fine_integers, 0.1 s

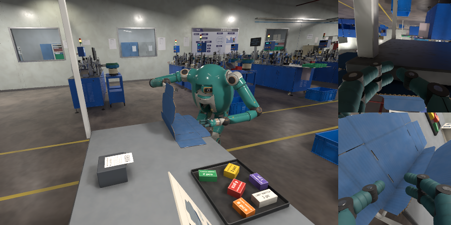R 545 -80 907, 52 57 -63, 71 11 69, 31, tips 0 -24 146, 12 23 146, -12 25 146. L 499 124 765, 76 -65 -1, 65 76 0, 4, tips 0 11 145, 12 -10 146, -12 -10 147. Base. Camera 1603 712 1304, -75 -58 -33, -60 80 -3
54468,-8014,90669,15488,22543,12898,3059,0,-2398,14560,1152,2270,14649,-1152,2473,14630,49944,12363,76537,5588,15135,-5565,360,0,1108,14534,1151,-967,14643,-1151,-958,14669,0,0,0

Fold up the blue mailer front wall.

55076,-7383,90109,13776,23667,11939,2323,0,-1952,14559,1151,1880,14648,-1152,2075,14629,49939,12362,76539,5593,15133,-5569,401,0,1138,14546,1151,-1003,14656,-1152,-994,14683,0,1,-1
